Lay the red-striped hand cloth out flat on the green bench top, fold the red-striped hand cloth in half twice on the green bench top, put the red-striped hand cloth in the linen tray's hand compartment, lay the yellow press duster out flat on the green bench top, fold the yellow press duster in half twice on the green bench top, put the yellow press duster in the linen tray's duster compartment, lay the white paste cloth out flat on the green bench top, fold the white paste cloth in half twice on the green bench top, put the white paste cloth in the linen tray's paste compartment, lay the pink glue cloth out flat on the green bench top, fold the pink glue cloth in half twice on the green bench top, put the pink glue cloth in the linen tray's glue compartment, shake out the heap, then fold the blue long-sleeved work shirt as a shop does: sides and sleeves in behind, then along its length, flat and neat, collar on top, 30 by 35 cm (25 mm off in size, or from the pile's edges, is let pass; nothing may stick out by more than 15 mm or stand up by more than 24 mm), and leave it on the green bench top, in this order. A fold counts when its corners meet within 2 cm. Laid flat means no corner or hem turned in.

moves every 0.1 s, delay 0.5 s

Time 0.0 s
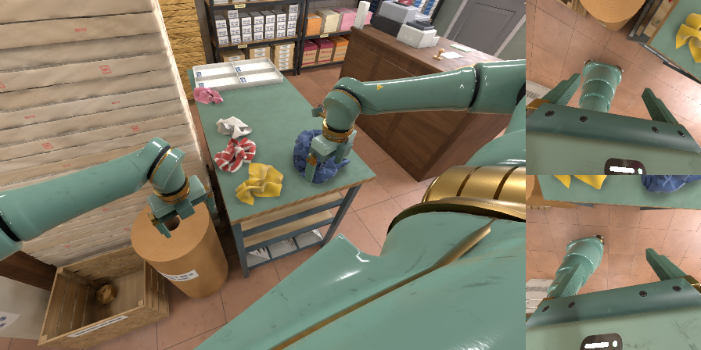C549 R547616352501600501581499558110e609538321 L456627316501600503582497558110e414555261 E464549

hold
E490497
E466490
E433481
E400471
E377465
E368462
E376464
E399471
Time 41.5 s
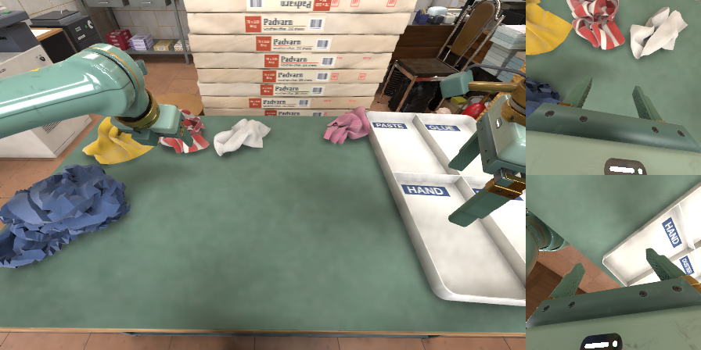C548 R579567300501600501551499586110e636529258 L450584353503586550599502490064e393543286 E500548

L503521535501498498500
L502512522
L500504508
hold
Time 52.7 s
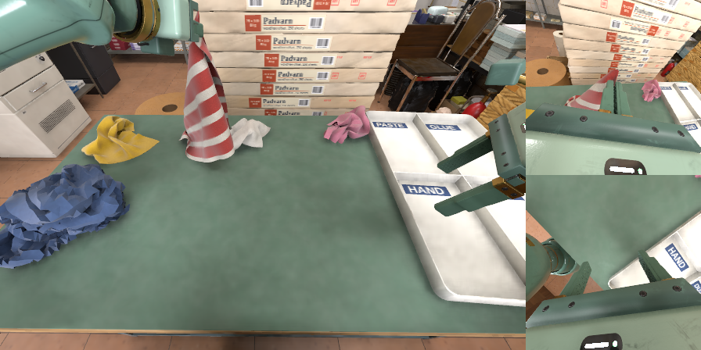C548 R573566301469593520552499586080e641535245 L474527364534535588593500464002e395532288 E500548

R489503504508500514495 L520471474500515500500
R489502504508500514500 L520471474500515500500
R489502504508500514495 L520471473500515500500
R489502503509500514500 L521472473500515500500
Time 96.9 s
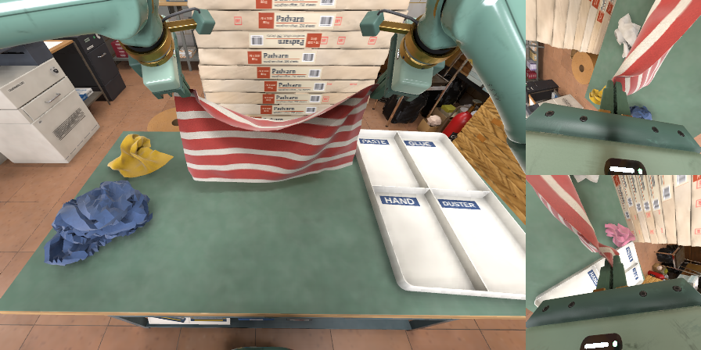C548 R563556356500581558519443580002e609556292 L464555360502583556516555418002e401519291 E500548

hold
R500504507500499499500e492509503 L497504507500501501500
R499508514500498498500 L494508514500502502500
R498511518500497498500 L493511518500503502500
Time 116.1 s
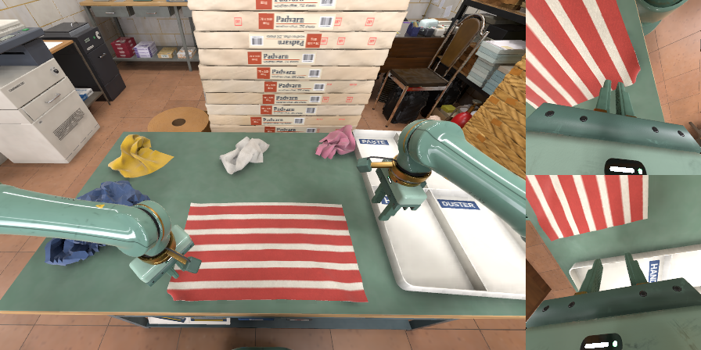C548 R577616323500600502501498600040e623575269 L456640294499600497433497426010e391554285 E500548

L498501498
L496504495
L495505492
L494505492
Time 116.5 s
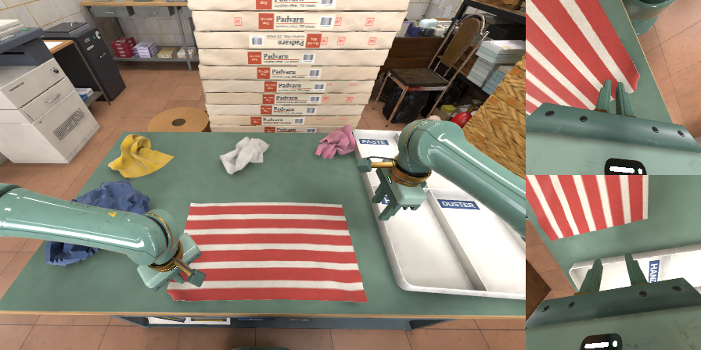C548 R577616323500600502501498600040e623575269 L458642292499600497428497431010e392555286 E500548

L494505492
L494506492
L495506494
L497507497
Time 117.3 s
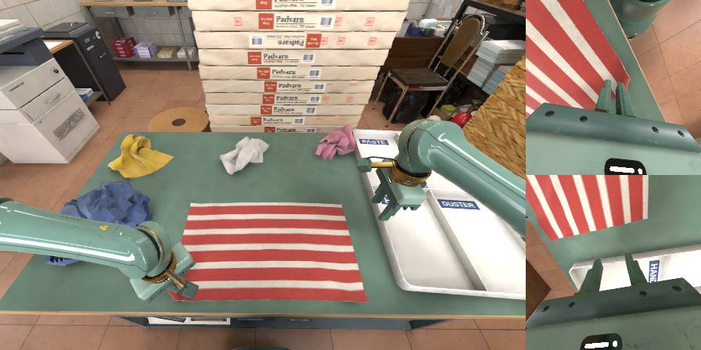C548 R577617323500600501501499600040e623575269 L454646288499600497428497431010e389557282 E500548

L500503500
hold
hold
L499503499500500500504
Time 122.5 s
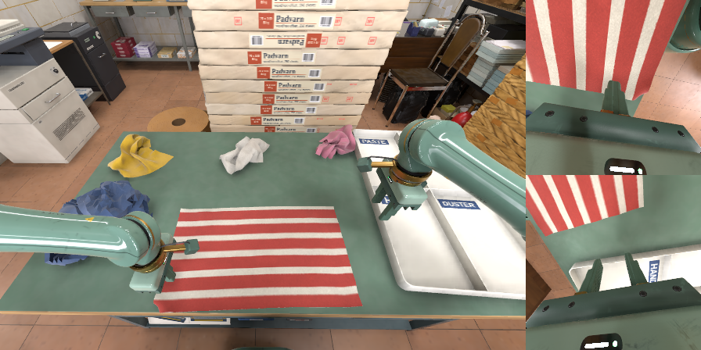C548 R577616323500600502501498600040e623575269 L448644293501600497498497400000e384556278 E500548

L499503490
L499503489
L499503489
L499503489
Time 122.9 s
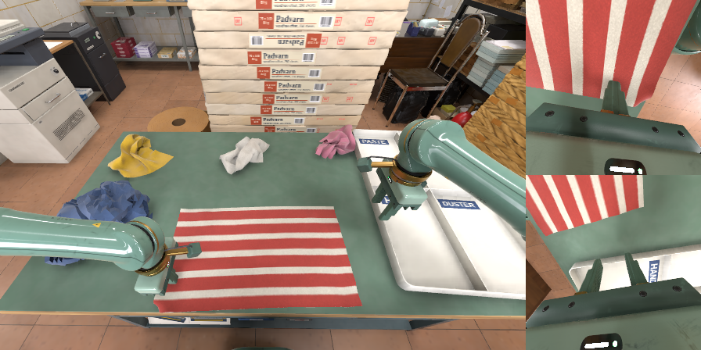C548 R577616323500600502501498600040e623575269 L448648293501600498498498400000e385559278 E500548

L499503490
L499503489
L499502489
L496495492
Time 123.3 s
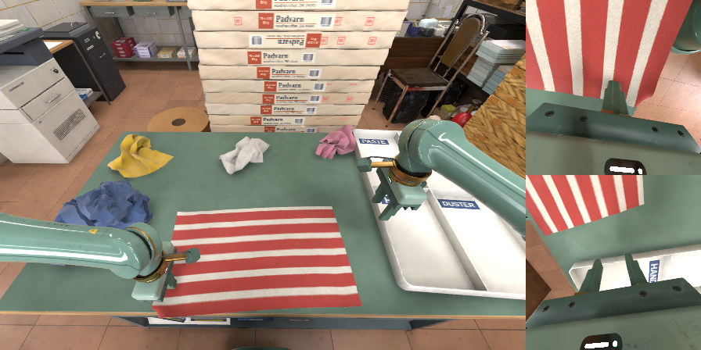C548 R577616323500600501501499600040e623575269 L448648289501600498498498400000e384559276 E500548

L494487496
L493481500
L492481501
L495488500
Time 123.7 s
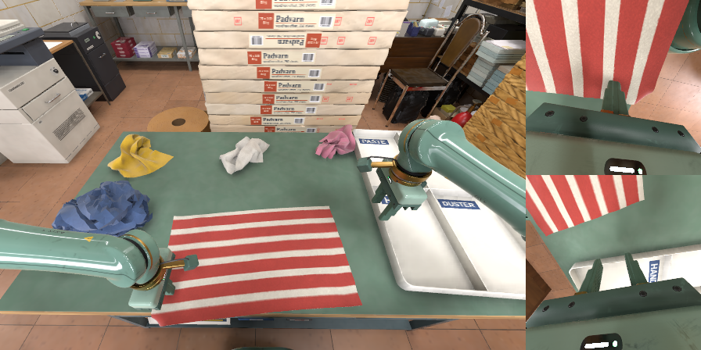C548 R577616323500600501501499600040e623575269 L448648285501600498498498400000e384560275 E500548

hold
hold
hold
hold
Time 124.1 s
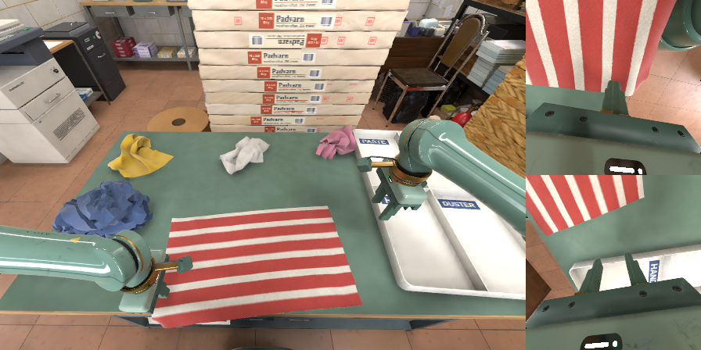C548 R577616323500600502501498600040e623575269 L446643284501600498498498400000e381557273 E500548

hold
hold
L498500518e503494506
L497501535
L497501544
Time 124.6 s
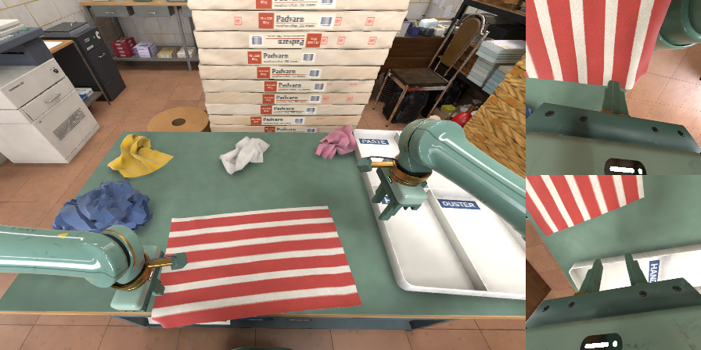C548 R577616323500600502501498600040e623575269 L445640284501600497498497400000e380555271 E500548

L496501544
L496501544
L496501544
L496500544
L497500542
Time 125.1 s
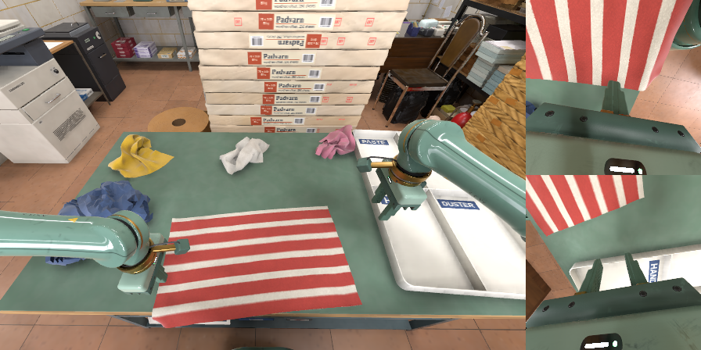C548 R577617323500600502501498600040e623575269 L444641294501600497498497400000e381554274 E500548

L498502533
L499504522
L499505516
L500506515
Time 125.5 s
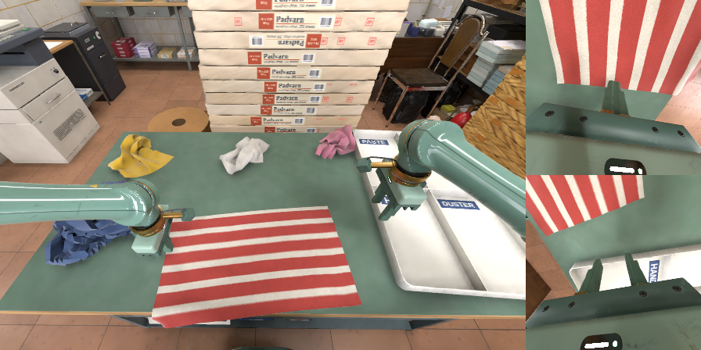C548 R577616323500600502501498600040e623575269 L442642313501600497498497400000e385553280 E500548

L500508510
L500510503
L500511499
L500510500
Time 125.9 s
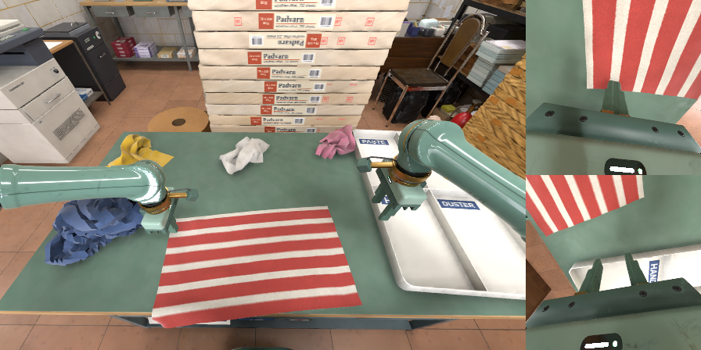C548 R577617323500600502501498600040e623575269 L441643326501600497498497400000e390553285 E500548

L501506503e504501504
L501504506
L501504508
L499504509
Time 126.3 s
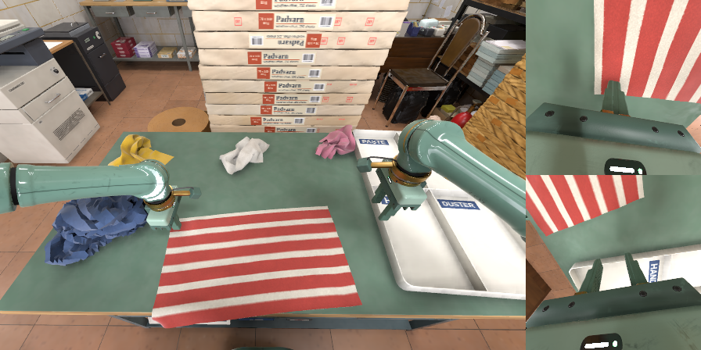C548 R577617323500600502501498600040e623575269 L441647329501600497498497400000e393556287 E500548

L499504508
L499504508
L500504509
L500504509
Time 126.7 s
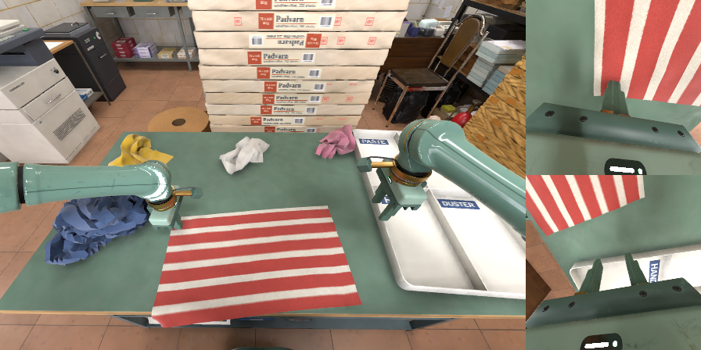C548 R577616323500600502501498600040e623575269 L441648331501600497498497400000e394556288 E500548

L500504508
L500504508
L500503508
L500503508
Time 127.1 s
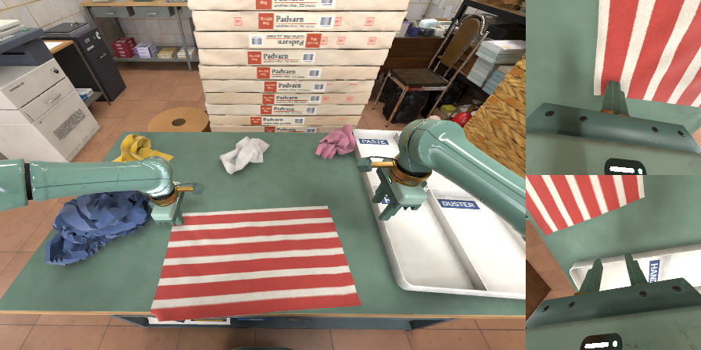C548 R577616323500600502501498600040e623575269 L441648335501600497498497400000e396556290 E500548

L500503508
L500503508
L500504508
R500500500 L501504507
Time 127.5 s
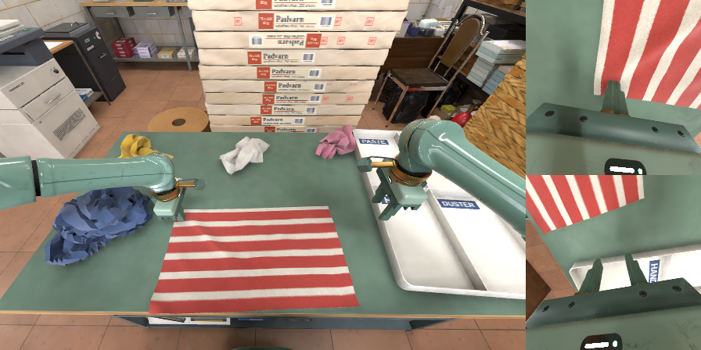C548 R577616323500600502501498600040e623575269 L442648339501600497498497400000e398557291 E500548

L500504507
L500504508
L500503508
L501503508
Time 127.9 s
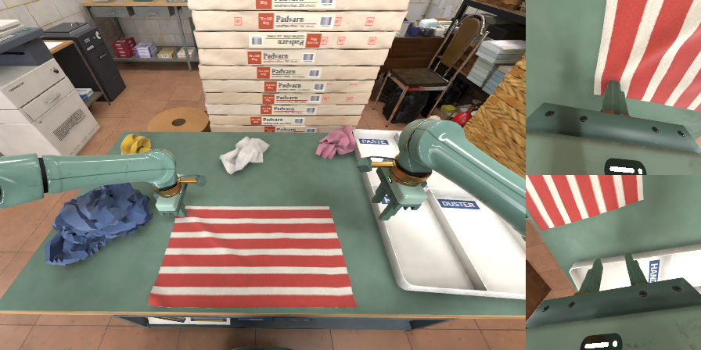C548 R577616323500600502501498600040e623575269 L442648342501600497498497400000e400557292 E500548

L500503508
L499502508500500500514
L496495505500500500510
L492486502500500500511
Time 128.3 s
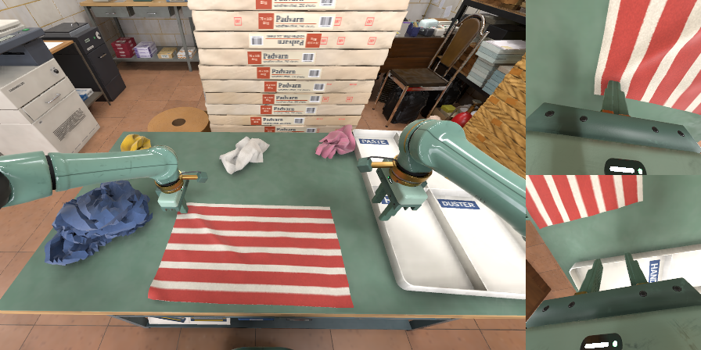C548 R577616323500600502501498600040e623575269 L442648345501600497498497400000e402558294 E500548

L489479501
L489478499501500500510
L490479499
L491481499
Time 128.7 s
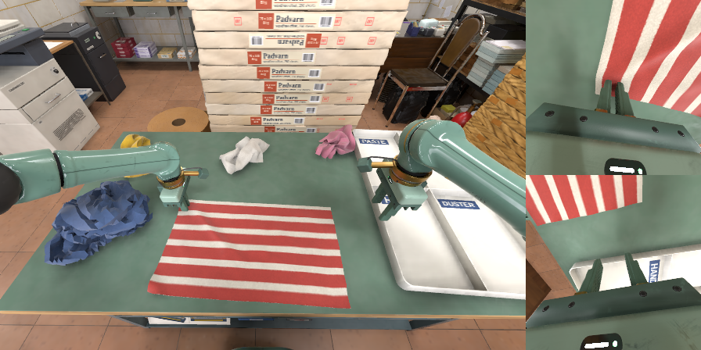C548 R577616323500600501501499600040e623575269 L442647348501600497498497400010e404558294 E500548

L495488500
hold
hold
hold
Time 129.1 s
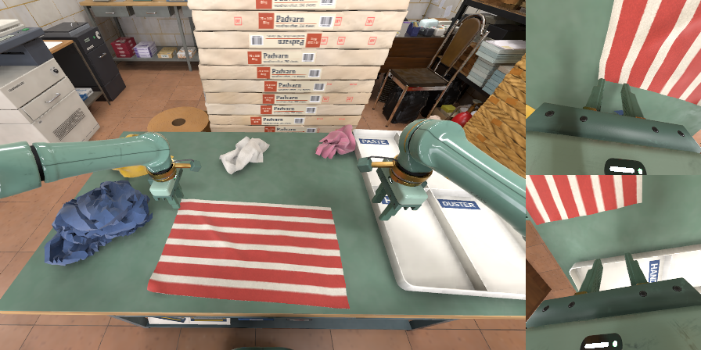C548 R577616323500600502501498600040e623575269 L438640348501600498498498400030e400555293 E500548

R498501493502500502503 L500500483500500500495e491494494
R496502487505500503506 L500500467500500500490
R495502483506500503500 L499500458
R495502483506500503504 L499500457499500499495
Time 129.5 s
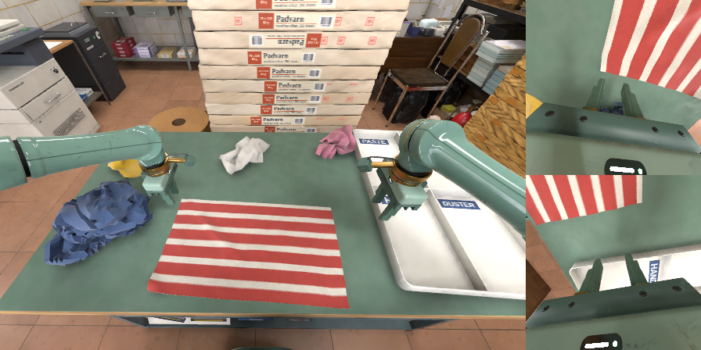C548 R577616323500600501501499600040e623575269 L436636348501600498498498400030e398552292 E500548

R495503484506499503500 L500501458
R495504485506499503503 L501502459499500500495
R496503484506500503500 L500502459
R495502484506500503503e507502479 L499501459500500500497
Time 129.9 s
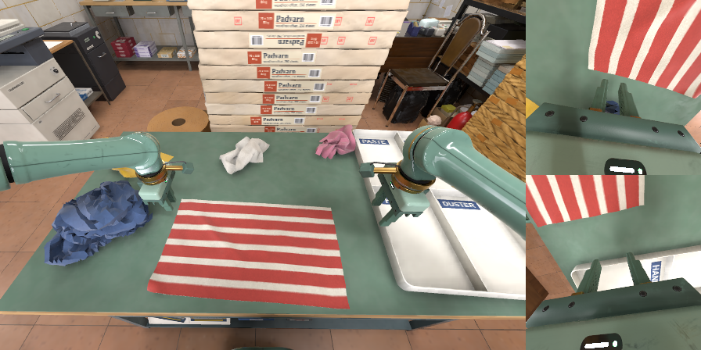C548 R576617319497600507502493600046e626576263 L436636337501600498498498400020e392550287 E500548

R495502484505499503500 L499502460
R495502484505499503504 L500502460499500500495
R495503484506499503500 L500502460499500500500
R495503485506500503500 L500503461
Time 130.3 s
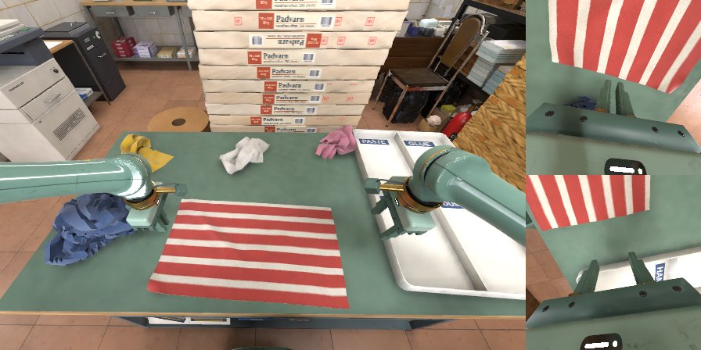C548 R574618313493599515501485599053e629577257 L436636322501600498498498400010e386549281 E500548

R497501491503500502500 L500506470
L500511479e498503495
R500500500 L499513484
L500513486
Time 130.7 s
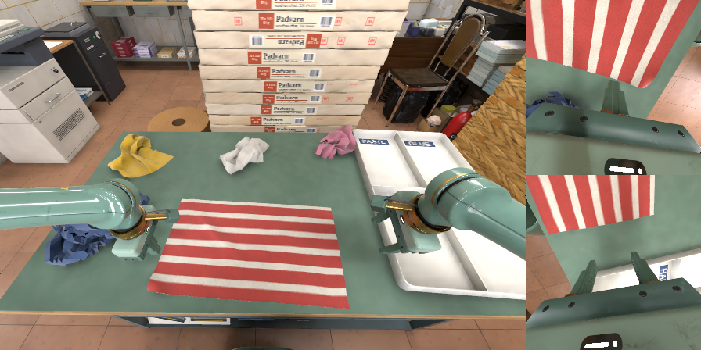C548 R572619306488597523501477597060e632576248 L436637305501600498498498400000e380550273 E500548

L500510491
L501509497
L502508501
L502508501
